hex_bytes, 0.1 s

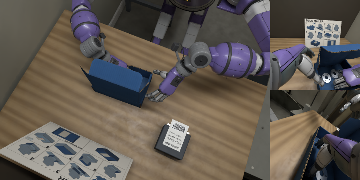R -77 957 383, 1 100 -1, 91 -2 -40, 92, tips 15 -7 123, 23 101 126, 6 98 127, -10 40 66. L 62 803 270, -54 80 25, 29 -10 95, 90, tips 15 6 125, 21 -99 125, 4 -99 125, -12 -99 122. Base. Camera 1792, -1 96 29, 100 1 0

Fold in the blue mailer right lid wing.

80B7EB7468137DD83A00080080080080080080080381D802800800800800800800800800800115800800800800800800800800800800800800800800800
